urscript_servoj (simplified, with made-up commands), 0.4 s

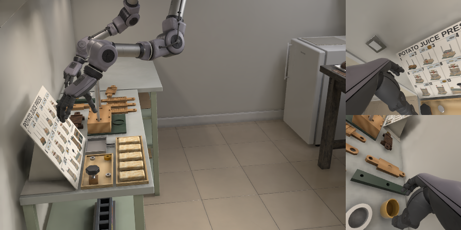R joints -13 35 76 70 -36 -71, 351 -484 77, 12 -17 -98, 79 61 0, 64, tips 15 7 124, 24 86 126, 5 86 125, -11 40 66, -27 37 60. L joints 21 21 78 22 -63 -5, 592 424 268, 0 0 -100, -100 0 0, 96, tips 15 12 123, 26 -105 124, 5 -106 125, -16 -106 122, -40 -102 103. Torso joints 710. Base. Camera 932 1662 757, -46 -80 -37, -86 50 -2
right: servoj([-0.2189, 0.6026, 1.3278, 1.2148, -0.6336, -1.2447])
right: rq_move(85)
right: set_thumb([0.015, 0.007, 0.124])
right: set_index([0.024, 0.086, 0.126])
right: set_middle([0.005, 0.086, 0.125])
right: set_ring([-0.011, 0.040, 0.066])
right: set_little([-0.027, 0.037, 0.060])
left: servoj([0.3695, 0.3588, 1.3573, 0.3895, -1.0957, -0.0837])
left: rq_move(0)
left: set_thumb([0.015, 0.012, 0.123])
left: set_index([0.026, -0.105, 0.124])
left: set_middle([0.005, -0.106, 0.125])
left: set_ring([-0.016, -0.106, 0.122])
left: set_little([-0.040, -0.102, 0.103])
set_torso([0.710])
set_base([0.000, 0.000, 0.0000])

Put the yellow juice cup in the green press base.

right: servoj([-0.0925, 0.5488, 1.0724, 1.3529, -0.6334, -1.5092])
right: rq_move(87)
right: set_thumb([0.015, 0.008, 0.124])
right: set_middle([0.005, 0.085, 0.125])
